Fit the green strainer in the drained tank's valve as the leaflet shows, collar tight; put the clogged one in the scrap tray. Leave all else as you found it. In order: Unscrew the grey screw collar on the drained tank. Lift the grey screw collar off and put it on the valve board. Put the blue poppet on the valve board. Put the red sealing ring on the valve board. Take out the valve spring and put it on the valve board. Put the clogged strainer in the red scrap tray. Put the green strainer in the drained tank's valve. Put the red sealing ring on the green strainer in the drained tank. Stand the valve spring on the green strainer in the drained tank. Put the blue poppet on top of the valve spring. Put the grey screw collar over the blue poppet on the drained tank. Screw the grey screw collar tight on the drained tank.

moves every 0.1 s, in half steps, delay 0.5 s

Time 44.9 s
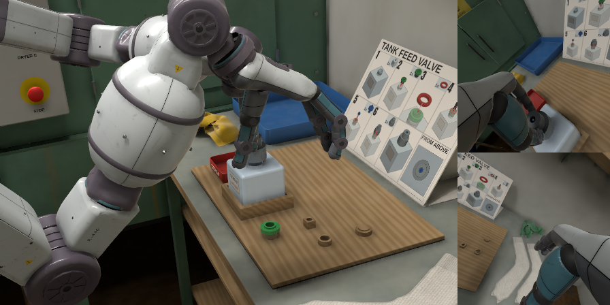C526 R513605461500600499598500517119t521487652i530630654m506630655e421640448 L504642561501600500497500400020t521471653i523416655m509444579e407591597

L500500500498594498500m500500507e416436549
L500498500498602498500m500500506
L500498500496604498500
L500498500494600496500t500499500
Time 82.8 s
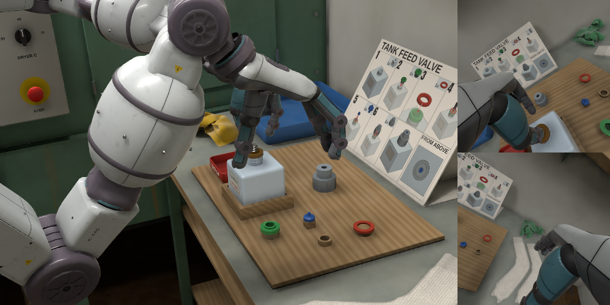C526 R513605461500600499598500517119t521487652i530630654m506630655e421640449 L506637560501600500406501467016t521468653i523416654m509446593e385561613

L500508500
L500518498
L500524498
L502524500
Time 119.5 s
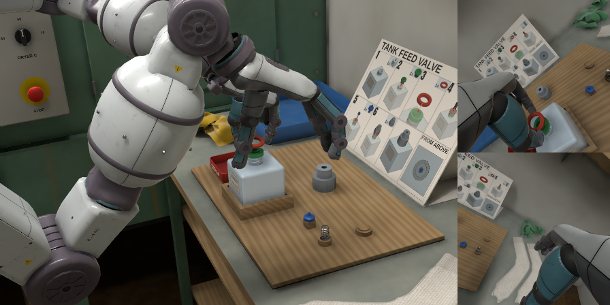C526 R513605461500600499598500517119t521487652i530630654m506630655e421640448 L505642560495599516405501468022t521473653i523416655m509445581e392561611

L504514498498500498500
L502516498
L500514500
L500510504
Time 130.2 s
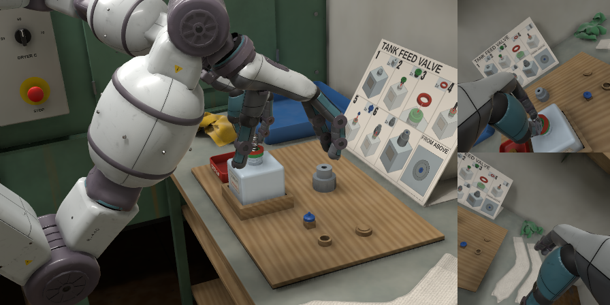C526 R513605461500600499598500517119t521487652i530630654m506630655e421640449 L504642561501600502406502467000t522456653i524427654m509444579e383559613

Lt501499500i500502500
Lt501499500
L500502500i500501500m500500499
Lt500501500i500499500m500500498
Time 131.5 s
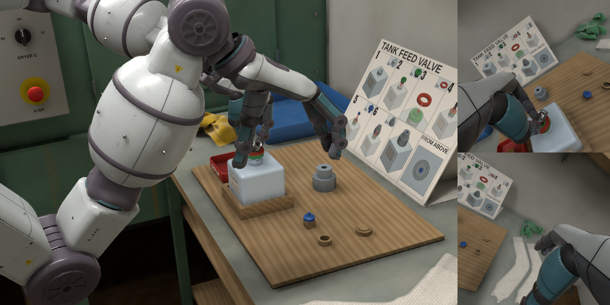C526 R513605461500600499598500517119t521487652i530630654m506630655e421640448 L504644562502600501406502467000t521454652i525429654m509445581e383559613

Lm500500503
hold
Lm500500503
L502500498502500500500
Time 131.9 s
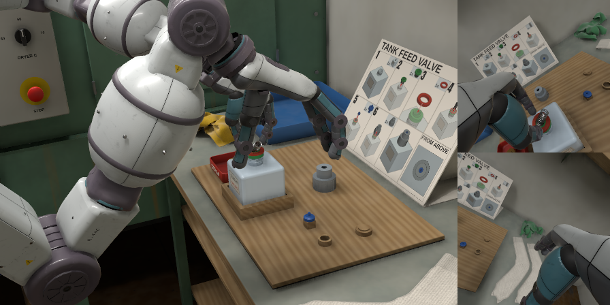C526 R513605461500600499598500517119t521487652i530630654m506630655e421640448 L504643562502600501406502467015t521466653i523417654m509446586e383559614

L504496492512500505500m499500503
L505494484525500511500e551508489
L509494479533500512500e567510484
L509496479535498512500m500500501
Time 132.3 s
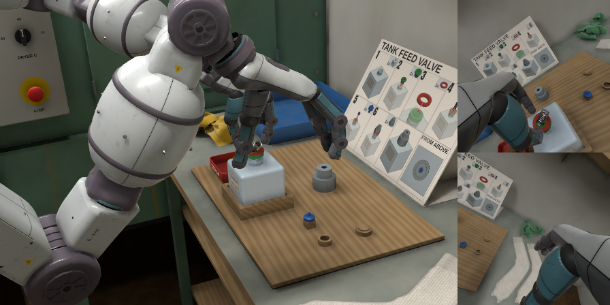C526 R513605461500600499598500517119t521487652i530630654m506630655e421640449 L504643562502600501406502467019t521469653i522414655m509446589e383559614

L507498480535498514500
L507498482535500514500
L507498482535500514500
L507498482535498514500
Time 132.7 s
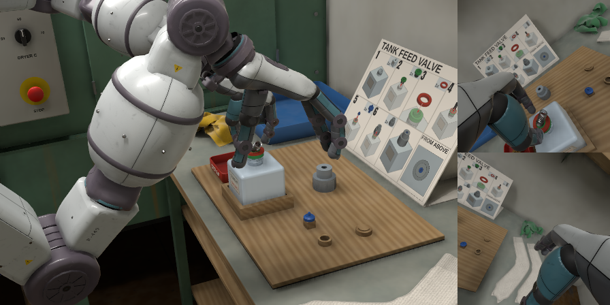C526 R513605461500600499598500517119t521487652i530630654m506630655e421640448 L504642560497599513406502467019t521469653i523414655m508446592e388560612

L507500480535498512500
L509502479533500512500e574512462
L509502481531500512500e568508464
L507500484525500511500e556508467
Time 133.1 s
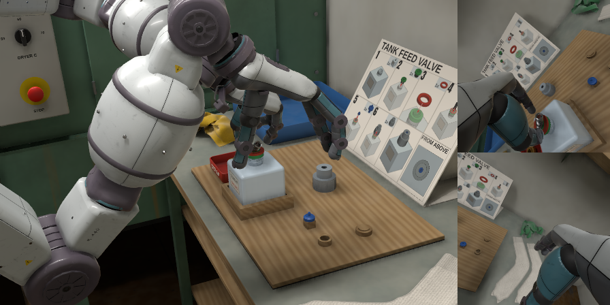C526 R513605461500600499598500517119t521487652i530630654m506630655e421639448 L505641558488592536406501467019t521469653i523414655m508446593e403564608

L501502490514498505500
L502498496506500502500
hold
hold
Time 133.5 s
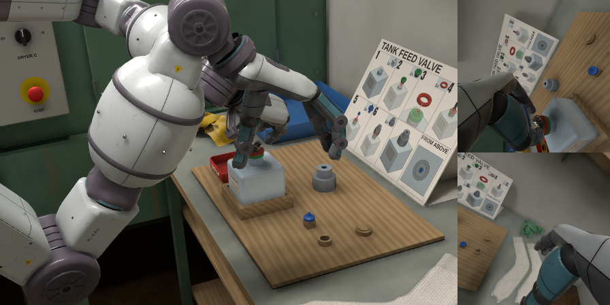C526 R513605461500600499598500517119t521487652i530630654m506630655e421640448 L507641554480580557406501466019t521469653i523414655m508446593e417568601

L498506502t500500501i500501500
L496508506t500498500i500504499m500500499
L496508508t500499500i500501500m500499500
L498506506
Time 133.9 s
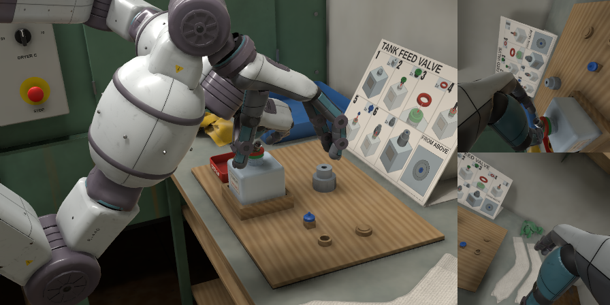C526 R513605461500600499598500517119t521487652i530630654m506630655e421639448 L507640553477574564406501466019t521469653i523414655m508446593e425569596

hold
hold
Lt500499500i500502500
Lt500496500i500506500
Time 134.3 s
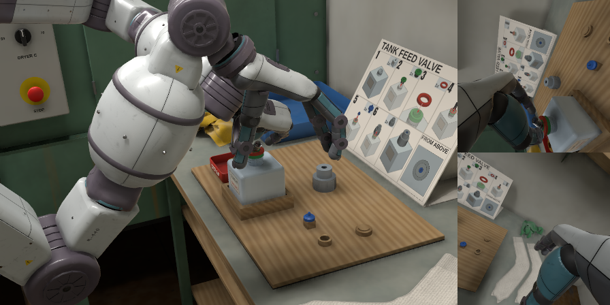C526 R513605461500600499598500517119t521487652i530630654m506630655e421640448 L507641554477574564406500466017t521469653i523416655m508446593e425569596

hold
Lt500496500i501506500
Lt500497500i501506500
Lt500497500i501506500
Lt500496500i501506500
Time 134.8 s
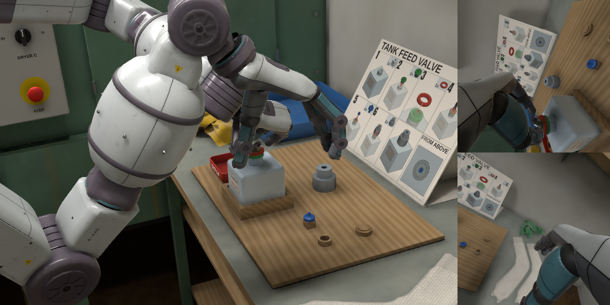C526 R513605461500600499598500517119t521487652i530630654m506630655e421639448 L507642554477574564406501466017t521468653i523416655m508445593e424569597

Lt500496500i501506500
Lt500501500i500502499
Lt500497499i500505498m500501499
Lt501493498i501507497m500501496
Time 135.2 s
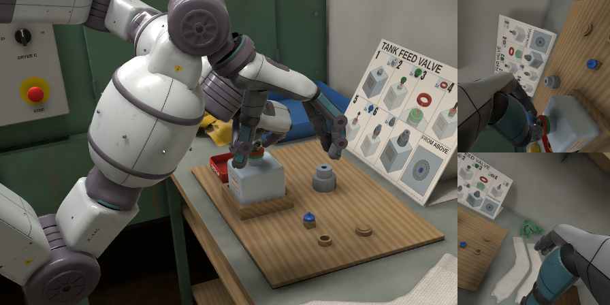C526 R513605461500600499598500517119t521487652i530630654m506630655e421639448 L507642554477574564406500466008t521463653i524424655m508445593e424569597

Lt501490497i501508497
Lm500500496
Lt501491498i501508498m500500496
Lm500500496
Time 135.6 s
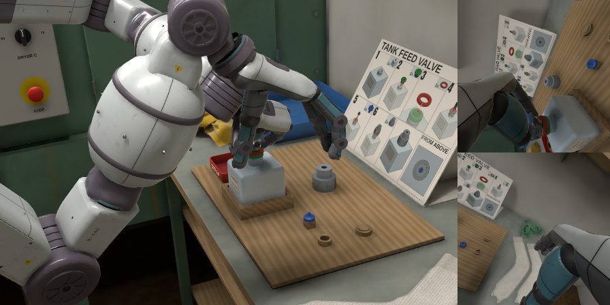C526 R513605461500600499598500517119t521487652i530630654m506630655e421639448 L507642554477574564406501466006t521463653i524428655m508445593e424569597

Lm500500496
Lm500500496
hold
Lm500500496
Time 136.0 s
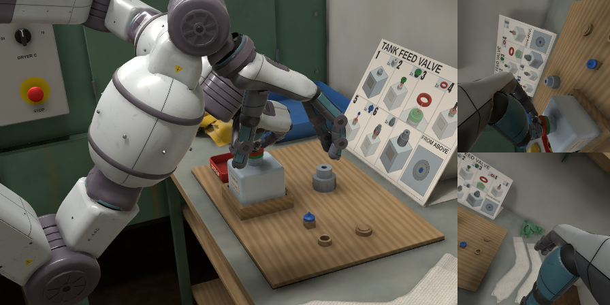C526 R513605461500600499598500517119t521487652i530630654m506630655e421639448 L507642554477574564406500466003t521461653i524428654m508446588e424569597

L500496498
L500492498496500500500
L500488500492500498500m500499498
L498484504484500493500
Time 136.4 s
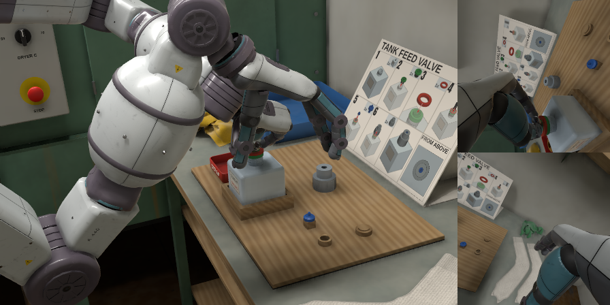C526 R513605461500600499598500517119t521487652i530630654m506630655e421639448 L507642554477574564406501466003t521461653i524428655m508446583e424569597

L494482506475500491500
L493484512471498490500
L495488512467498488500
L497492514465500488500e434478534
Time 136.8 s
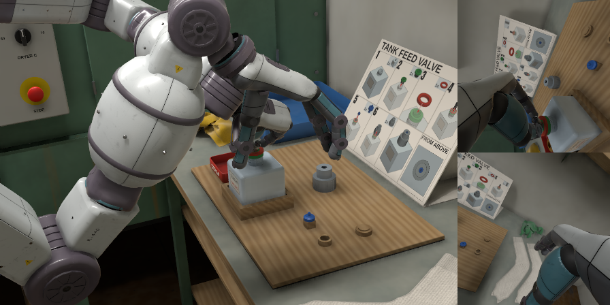C526 R513605461500600499598500517119t521487652i530630654m506630655e421640448 L507641554477575562406500466003t522461653i524428655m509446580e424569597

L495492514465500488500e432476532
L495494514465500488500e429480528
L495496514467500488500e429482526
L495498514469500488500e435484522
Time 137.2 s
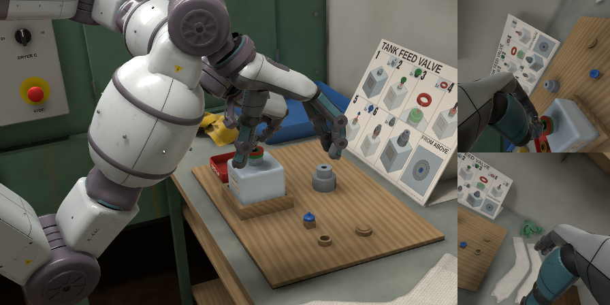C526 R513605461500600499598500517119t521487652i530630654m506630655e421639448 L506638555482586548406500465004t522461653i524428655m509445579e415566602

L495502512473500489500e445486517
L497500510479500491500
L498500508486500495500
L498502506492500496500
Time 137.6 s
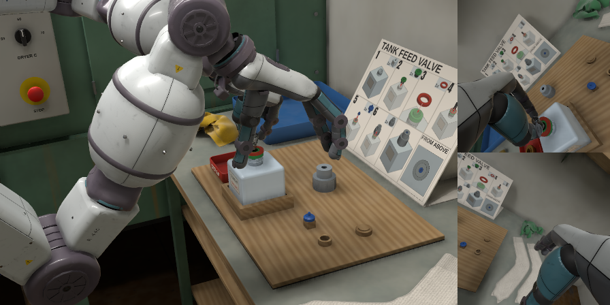C526 R513605461500600499598500517119t521487652i530630654m506630655e421639448 L505637557490596526406499466004t522461653i524428655m509445579e401562609

hold
hold
hold
L500502502494500498500
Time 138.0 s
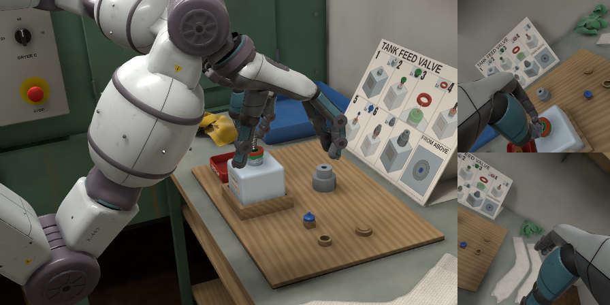C526 R513605461500600499598500517119t521487652i530630654m506630655e421639448 L505637559497600509406500466004t521461653i524428655m509445579e390559612

L500504506488500497500
L501504510488498497500
L500502508488500495500
L500502504492500496500
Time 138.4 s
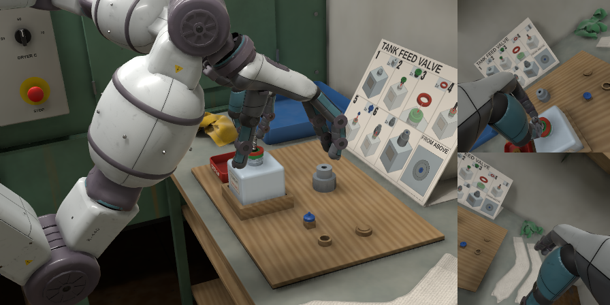C526 R513605461500600499598500517119t521487652i530630654m506630655e421639448 L505638559498600507406500466004t521461653i524428655m509445579e388559613

hold
hold
L500502500
L500504500
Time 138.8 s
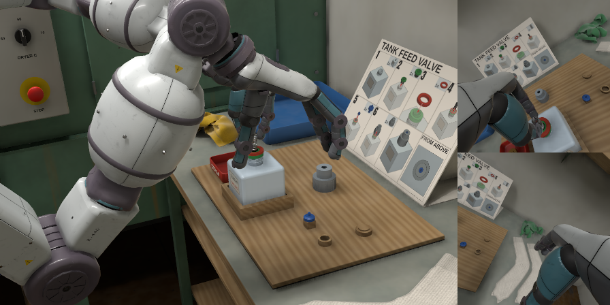C526 R513605461500600499598500517119t521487652i530630654m506630655e421639448 L505638560500600499406500465004t522461653i524428655m509445579e385558613

L500506500
L500506500
L500506502
L500504502
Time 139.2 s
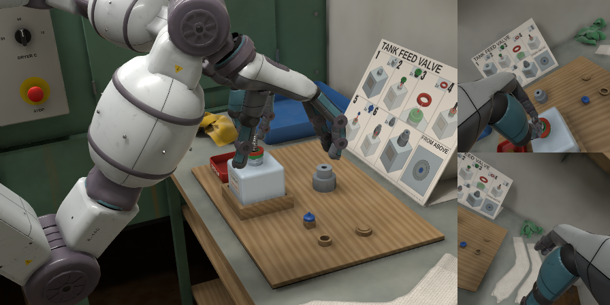C526 R513605461500600499598500517119t521487652i530630654m506630655e421639448 L505639560501600497406500466004t521461653i524428655m509445579e383558614

L500502500
hold
hold
hold
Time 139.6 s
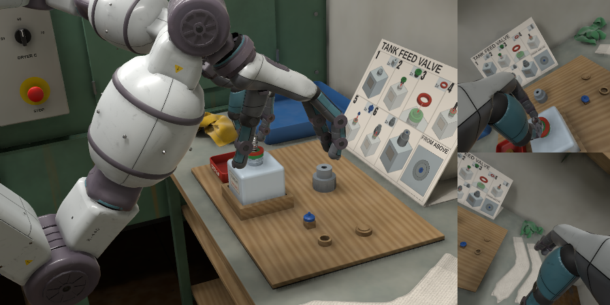C526 R513605461500600499598500517119t521487652i530630654m506630655e421639448 L505640560501600497406500466004t521461653i524428655m509445579e383558614

L498502504496500498500
L498504506492500496500
L496508506490500495500
L496510504490500495500
L498510504492500496500
L500510504494500496500
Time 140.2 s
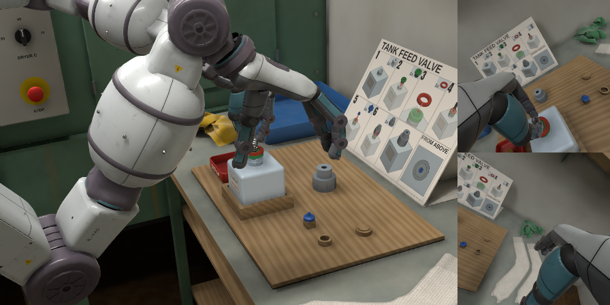C526 R513605461500600499598500517119t521487652i530630654m506630655e421639448 L505640560501600497406500466004t521461653i524428655m509445579e383558613

L500508502496500498500
L498506500
hold
hold
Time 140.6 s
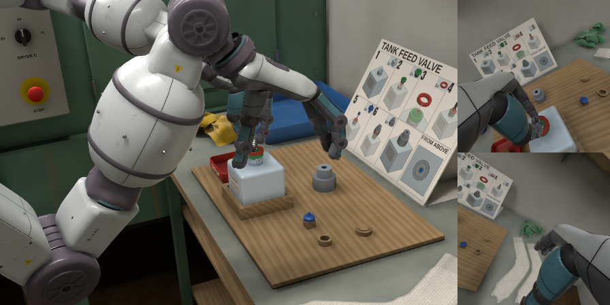C526 R513605461500600499598500517119t521487652i530630654m506630655e421639448 L504642561504599490406500466004t521461653i524428655m509445579e380558614

hold
Lt501496499i501504499
Lt499500500i500501500
Lt500501500i500499500
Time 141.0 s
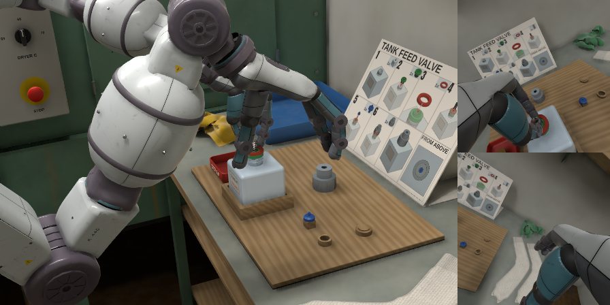C526 R513605461500600499598500517119t521487652i530630654m506630655e421639448 L504643562505599487406500466004t521461653i524428655m509445579e379558614

L500498500
Lt500501500i500499500
L502496500t500499500i500501500
L502484498t500503500i499497500
L506470494t500506500i499492499m500501503
